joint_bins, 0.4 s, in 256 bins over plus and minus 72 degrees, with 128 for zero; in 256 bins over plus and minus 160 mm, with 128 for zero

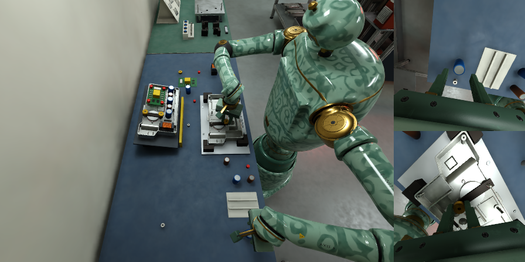R joints 88 9 -87 108 -139 117 -7, 368 24 90, 0 0 -100, 92 -40 0, 23. L joints 55 104 -62 117 117 -87 -138, 321 504 89, 0 0 -100, 1 -100 0, 47. Torso joints 307. Base. Camera 504 557 819, 1 -55 -84, -100 0 -1

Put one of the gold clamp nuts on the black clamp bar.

123 128 133 129 120 136 209 32 128 128 128 128 128 128 128 109 127 128 128 128
